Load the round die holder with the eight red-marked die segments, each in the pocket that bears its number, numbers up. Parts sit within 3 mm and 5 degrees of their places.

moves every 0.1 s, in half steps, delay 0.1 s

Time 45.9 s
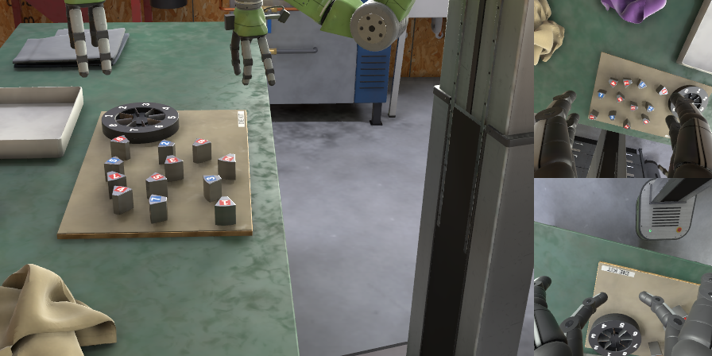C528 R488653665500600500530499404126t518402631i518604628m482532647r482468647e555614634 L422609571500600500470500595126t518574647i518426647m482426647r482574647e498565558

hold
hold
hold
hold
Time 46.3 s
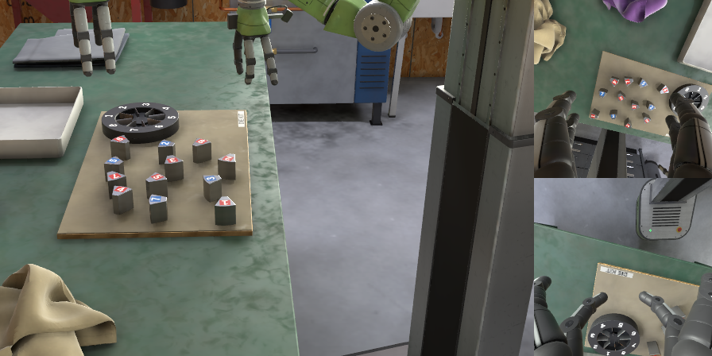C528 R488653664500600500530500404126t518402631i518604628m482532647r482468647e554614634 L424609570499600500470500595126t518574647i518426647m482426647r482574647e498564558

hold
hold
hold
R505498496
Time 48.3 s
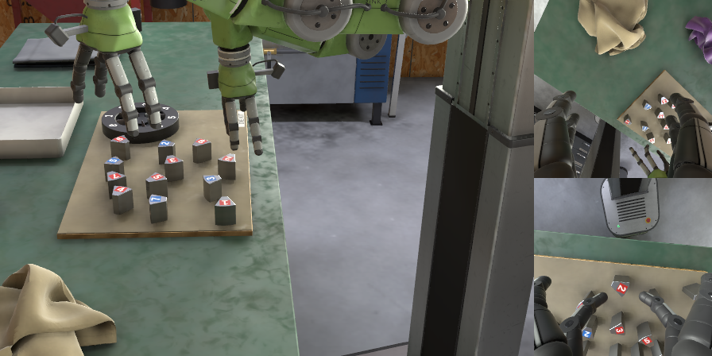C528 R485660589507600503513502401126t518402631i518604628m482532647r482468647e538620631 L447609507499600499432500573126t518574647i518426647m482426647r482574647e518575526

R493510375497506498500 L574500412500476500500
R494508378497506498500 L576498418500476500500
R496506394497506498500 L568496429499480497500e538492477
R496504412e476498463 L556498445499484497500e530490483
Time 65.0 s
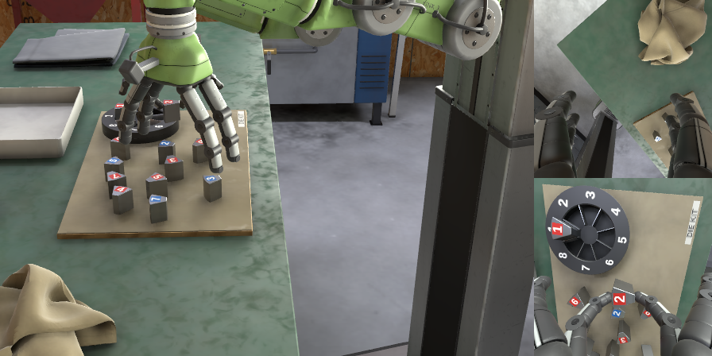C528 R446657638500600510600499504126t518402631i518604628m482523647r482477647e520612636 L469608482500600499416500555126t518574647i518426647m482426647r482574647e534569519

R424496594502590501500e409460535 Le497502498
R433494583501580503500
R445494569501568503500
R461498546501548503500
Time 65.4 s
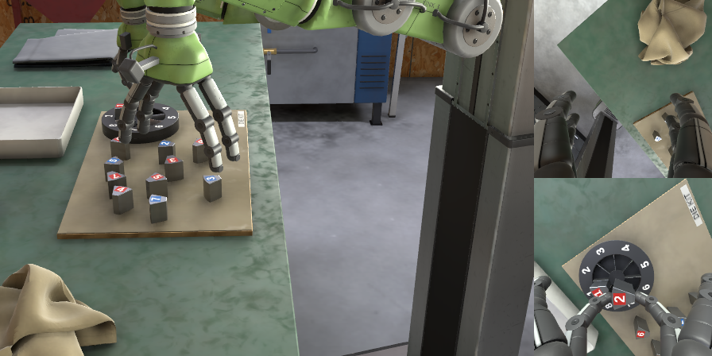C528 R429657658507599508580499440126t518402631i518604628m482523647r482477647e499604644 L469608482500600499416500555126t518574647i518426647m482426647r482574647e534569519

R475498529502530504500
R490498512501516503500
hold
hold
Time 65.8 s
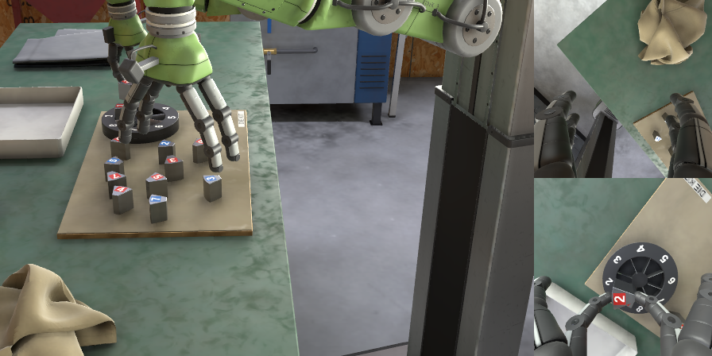C528 R424657663508599506567499425126t518402631i518604628m482523647r482477647e495602647 L469608482500600499416500555126t518574647i518426647m482426647r482574647e534569519

R504496498502498501500
hold
hold
hold
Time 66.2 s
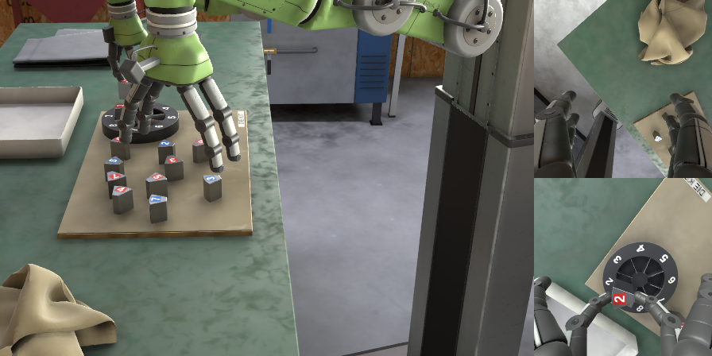C528 R424657663508599507567500426126t518402631i518604628m482523647r482477647e495602646 L469608482500600499416500555126t518574647i518426647m482426647r482574647e534569519

hold
hold
R504494498
hold
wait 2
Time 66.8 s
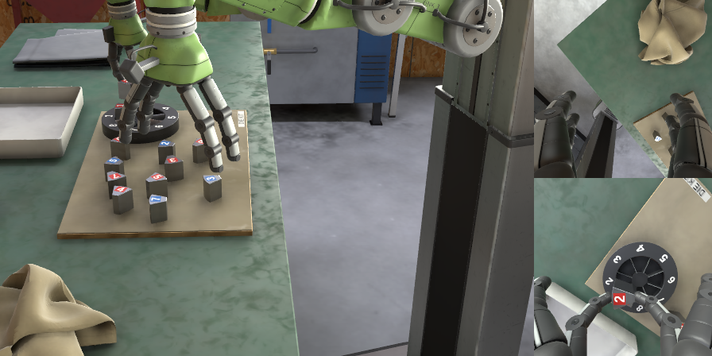C528 R424657663508599507567500426126t518402631i518604628m482523647r482477647e495602646 L469608482500600499416500555126t518574647i518426647m482426647r482574647e534569519

R503504499
R503512499
R503522499
R501528498
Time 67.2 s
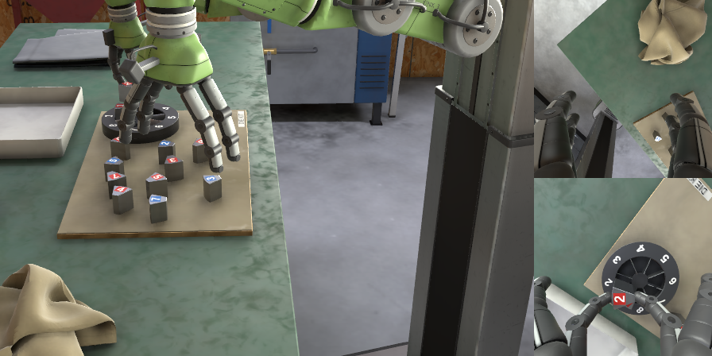C528 R424660663508599507567500426126t518402631i518604628m482523647r482477647e495603646 L469608482500600499416500555126t518574647i518426647m482426647r482574647e534569519

R504532498
R504526498
R503522499
R503518499
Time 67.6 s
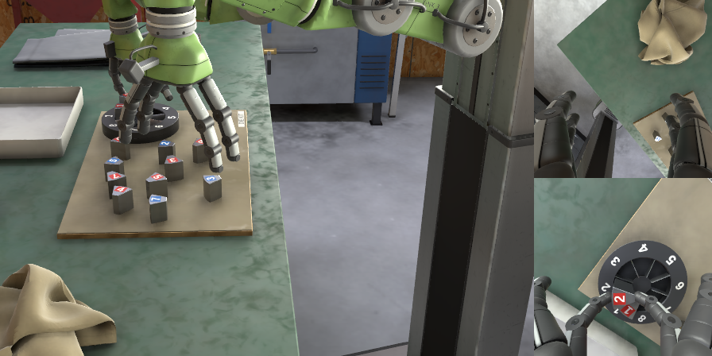C528 R424666663508599507567500426126t518402631i518604628m482523647r482477647e496604646 L469608482500600499416500555126t518574647i518426647m482426647r482574647e534569519

R503514499
R504508500
R503502499
hold
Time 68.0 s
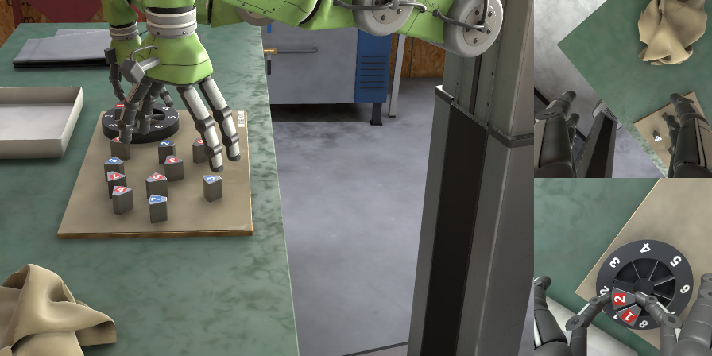C528 R424669663508599507567500426126t518402631i518604628m482523647r482477647e496605646 L469608482500600499416500555126t518574647i518426647m482426647r482574647e534569519

hold
Rm500510500r500490500
Rm500512500r500488500
Rm500513500r500487500
R503500499m500507500r500493500
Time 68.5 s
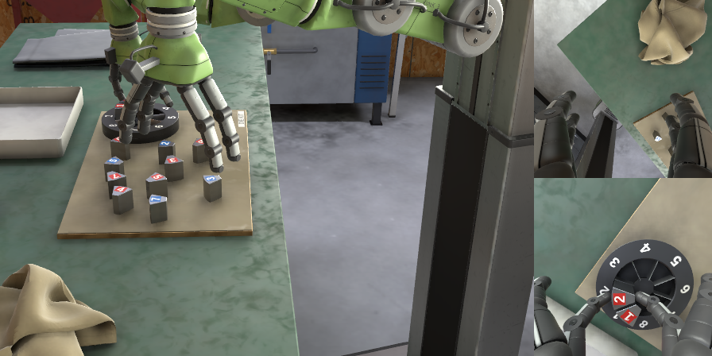C528 R424669663508599507567500426126t518402631i518604628m482531647r482469647e496605646 L469608482500600499416500555126t518574647i518426647m482426647r482574647e533569519

Rm500500499r500500499
Rm500497499r500503499
hold
Rm500498500r500502500
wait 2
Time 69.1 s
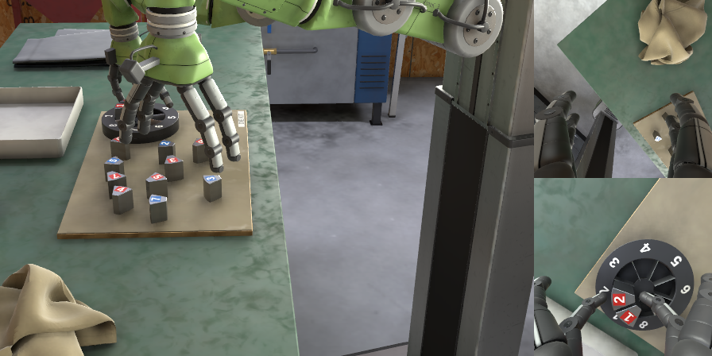C528 R424669663508599507567500426126t518402631i518604628m482531646r482468647e496605646 L469608482500600499416500555126t518574647i518426647m482426647r482574647e534569519

R504482498
R508466491500502500500
R515456472500504500500
R526460448500508500500
R538474420500512500500
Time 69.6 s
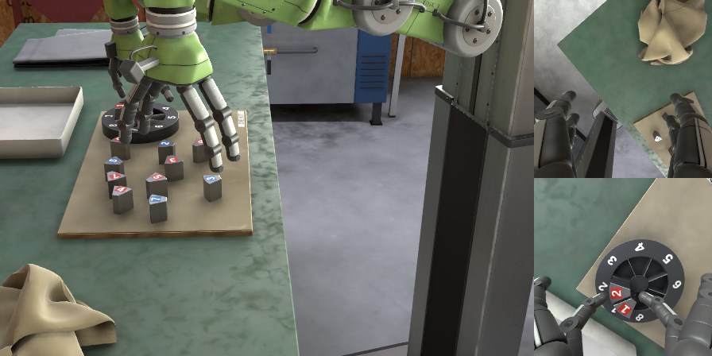C528 R426663659507599507566500425126t518402631i518604628m482531647r482469647e499606644 L469608482500600499416500555126t518574647i518426647m482426647r482574647e534569519

R551490397498514499500
R559498381499518497500
R560498375499522497500
R561498373498526499500
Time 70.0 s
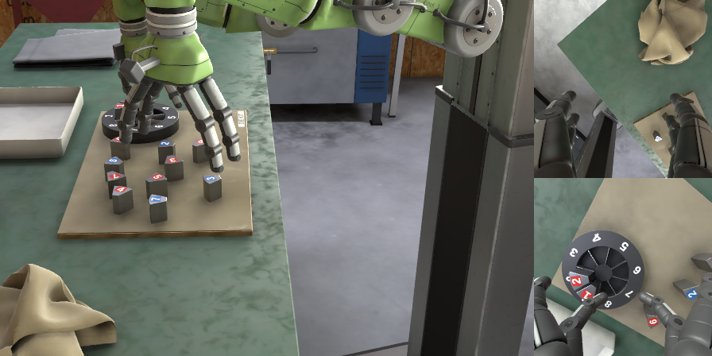C528 R436660638508599507557501418126t518402631i518604628m482531647r482469647e508610636 L469608482500600499416500555126t518574647i518426647m482426647r482574647e533569519

R563500374498526499500
R563502374498524499500
R561500377498520499500
R553500394498516499500
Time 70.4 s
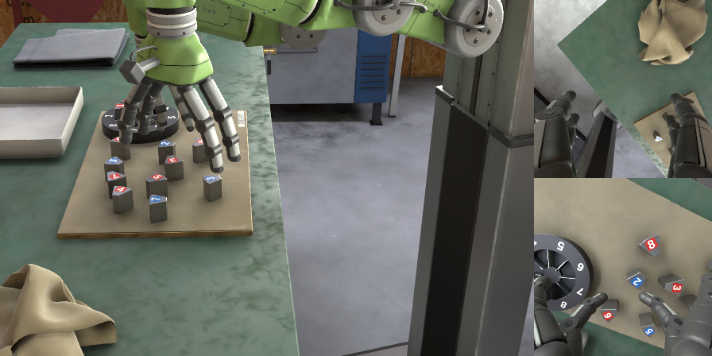C528 R446660615508600505544501410126t518402631i518604628m482531647r482469647e515613630 L469608482500600499416500555126t518574647i518426647m482426647r482574647e533569519

R542502415499514497500
R528506444
R518508468497504498500
R510514488
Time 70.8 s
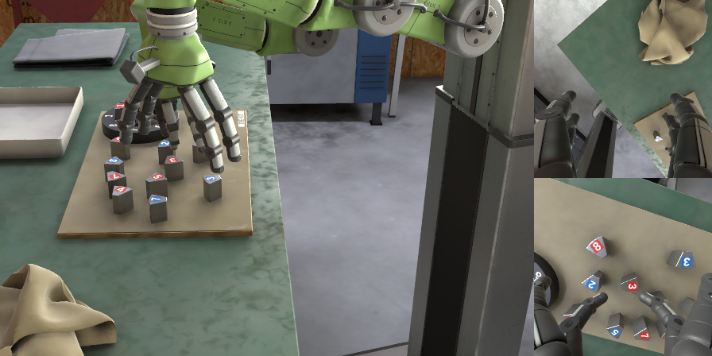C528 R455661597509599505535501406126t518402631i518604628m482531647r482469647e519614625 L469608482500600500416500555126t518574647i518426647m482426647r482574647e533569519

R504516498
R502512501
hold
hold
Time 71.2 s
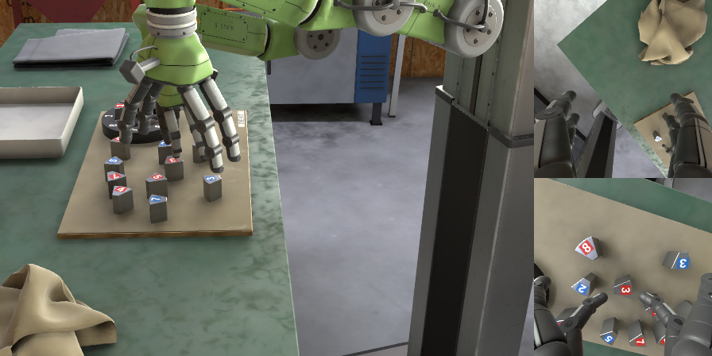C528 R456664596510599504534500406126t518402631i518604628m482531647r482469647e519615625 L469608482500600499416500555126t518574647i518426647m482426647r482574647e533569519

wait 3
R502500504
hold
R501500503
hold
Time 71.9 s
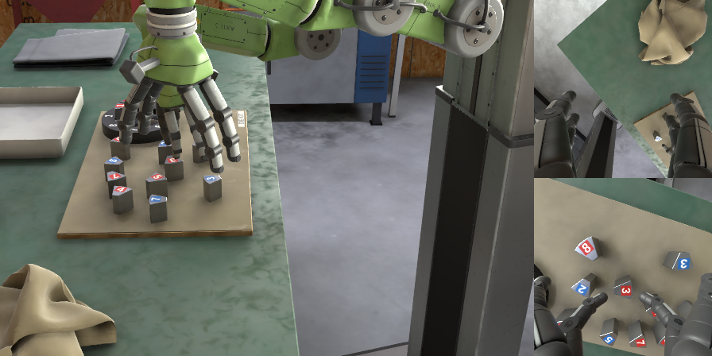C528 R456664596510599504534500406126t518402631i518604628m482531647r482469647e519615625 L469608482500600499416500555126t518574647i518426647m482426647r482574647e533569519

hold
R502508501
R500520500
R500528500
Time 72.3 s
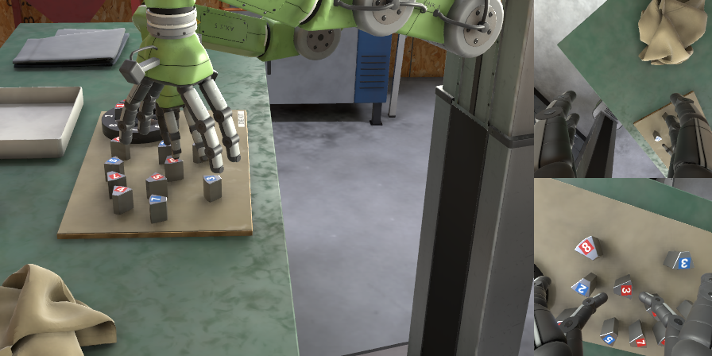C528 R456665596510599504534500406126t518402631i518604628m482531647r482469647e519616625 L469608482500600500416500555126t518574647i518426647m482426647r482574647e533569519

R502530501
R502526501
R502518501
hold
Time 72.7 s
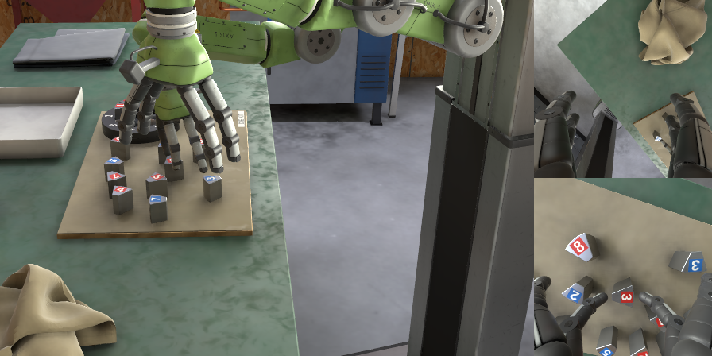C528 R455671596510599504535500406126t518402631i518604628m482531647r482469647e519617625 L469608482500600499416500555126t518574647i518426647m482426647r482574647e533569519

hold
hold
Rm500488500r500512500
hold
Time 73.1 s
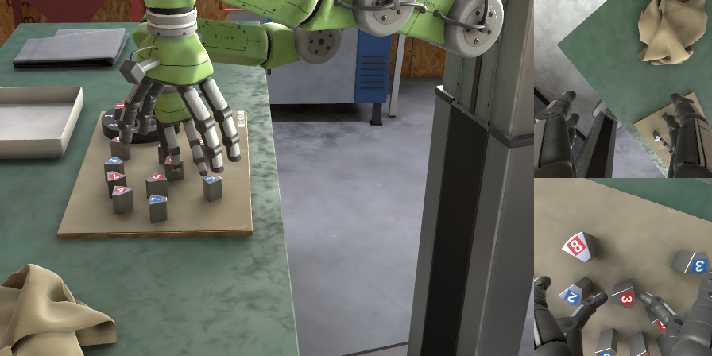C528 R455672595510599504534500406126t518402631i518604628m482531647r482469647e519618626 L469608482500600499416500555126t518574647i518426647m482426647r482574647e533569519

hold
Rm500494499r500507499
Rm500491499r500510498
Rm500488498r500514497
Rm500485497r500515497
Rm500483495r500516496
Rm500482494r500518494
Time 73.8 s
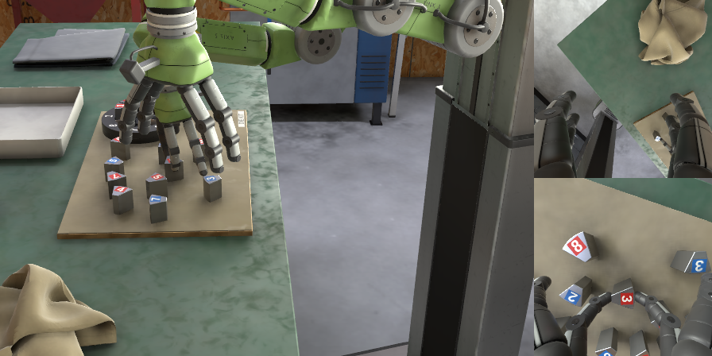C528 R455672595510599503534500406126t518402631i518604628m482522648r482477648e519618626 L469608482500600500416500555126t518574647i518426647m482426647r482574647e533569519

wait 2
R502486504500498500500
R500466507500492500500
R493440519500476500500
R488424535500458500500
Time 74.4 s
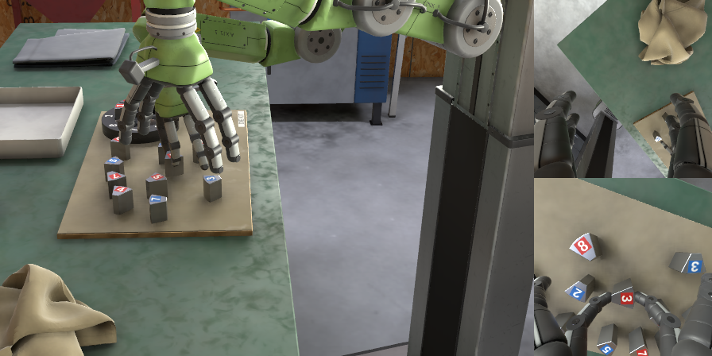C528 R455668596510599504538500408126t518402631i518604628m482523648r482477648e519617626 L469608482500600500416500555126t518574647i518426647m482426647r482574647e533569519

R479434555500434500500
R472456575500414500500
R463480593502402501500
R459492602502398501500
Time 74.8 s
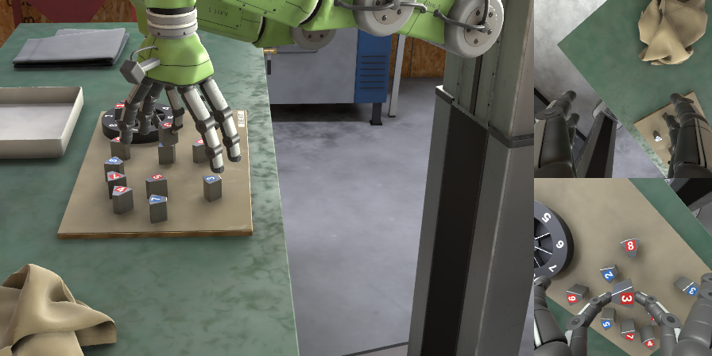C528 R449656611506600508583500444126t518402631i518604628m482523648r482477648e518610629 L469608482500600500416500555126t518574647i518426647m482426647r482574647e533569519

R455498604502398501500
R454496603500398500500
R453496601500398500500
R454496599501398503500
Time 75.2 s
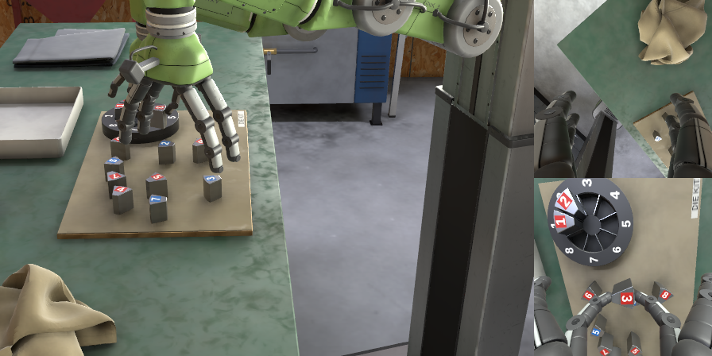C528 R441656630501600510600499505126t518402631i518604628m482523648r482477648e516608633 L469608482500600500416500555126t518574647i518426647m482426647r482574647e533569519

R455498594501398503500
R456498593501396503500
R457496587501396503500
R460494579501398503500
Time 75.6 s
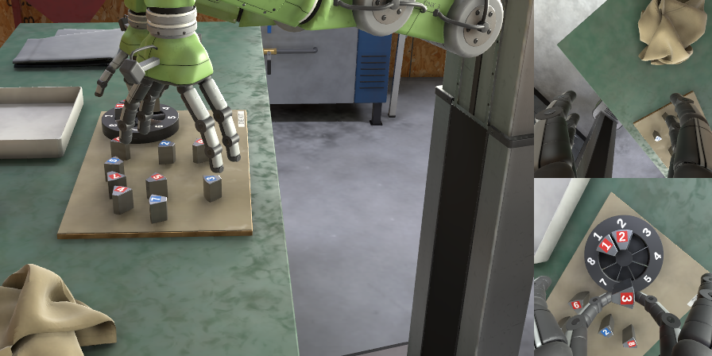C528 R431657649494600507571499570126t518402631i518604628m482523648r482477648e512606639 L469608482500600499416500555126t518574647i518426647m482426647r482574647e533569519

R467494564501408503500
R476494549499420502500
R487496532499442502500
R493498519501464503500
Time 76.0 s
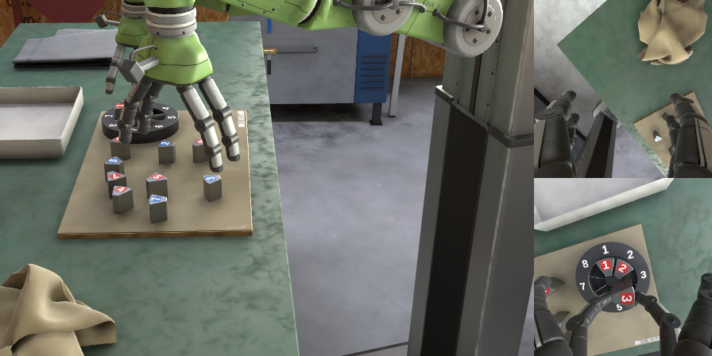C528 R424657662491600501517500599126t518402631i518604628m482523648r482477648e506602645 L469608482500600499416500555126t518574647i518426647m482426647r482574647e533569519

R499500509502482501500
hold
hold
hold
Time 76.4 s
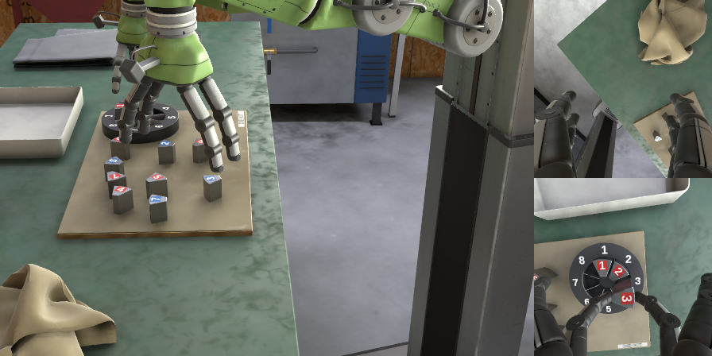C528 R423657664490599501505500600126t518402631i518604628m482523648r482477648e505601647 L469608482500600499416500555126t518574647i518426647m482426647r482574647e534569519

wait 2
R504496498
hold
R504496498
hold
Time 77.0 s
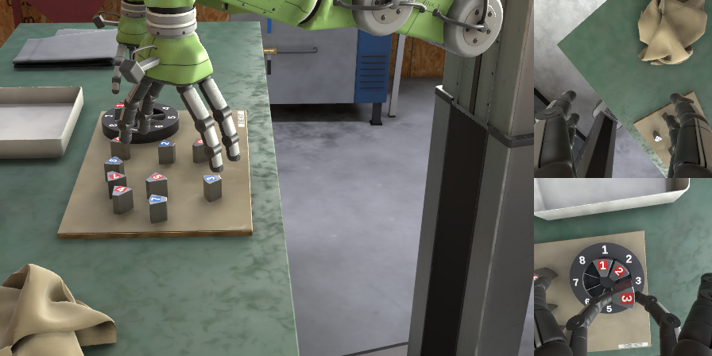C528 R424657663490599501505500600126t518402631i518604628m482523648r482477648e505601647 L469608482500600499416500555126t518574647i518426647m482426647r482574647e533569519

hold
R502504501
R502512501
R502520501
R503526499
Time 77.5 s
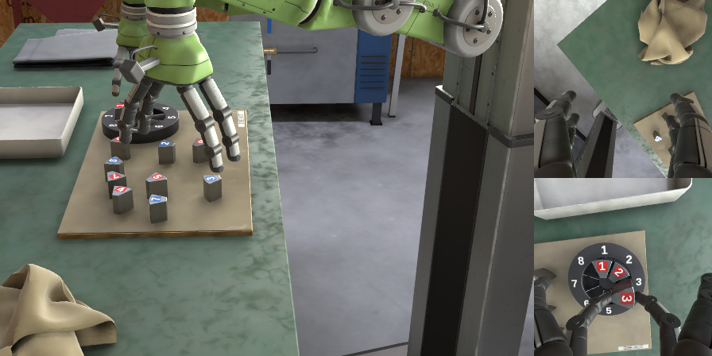C528 R423659663490599501505500600126t518402631i518604628m482523648r482477648e505601647 L469608482500600499416500555126t518574647i518426647m482426647r482574647e533569519

R503528499
R504528500
R504522500
R503518499
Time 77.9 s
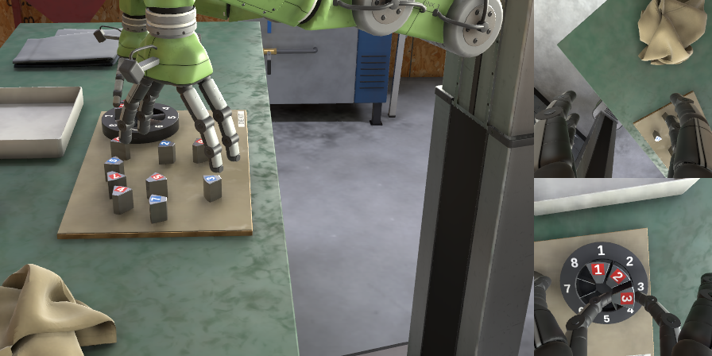C528 R424666664490600501506500600126t518402631i518604628m482523648r482477648e505604647 L469608482500600499416500555126t518574647i518426647m482426647r482574647e533569519

R503512499
R503508499
R503504499
hold
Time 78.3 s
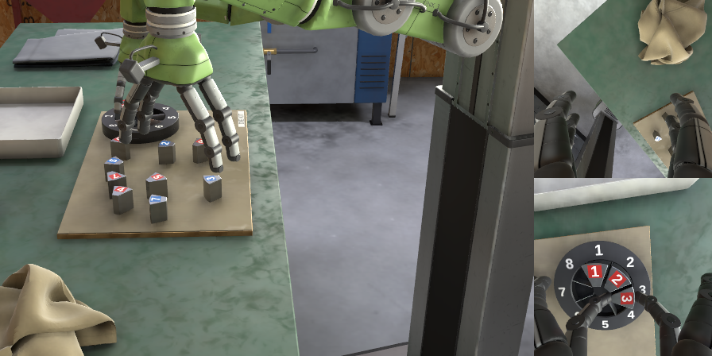C528 R423668664490599501506500600126t518402631i518604628m482523648r482477648e505604647 L469608482500600499416500555126t518574647i518426647m482426647r482574647e533569519

hold
Rm500507500r500492500
Rm500513500r500487500
hold
R503500499
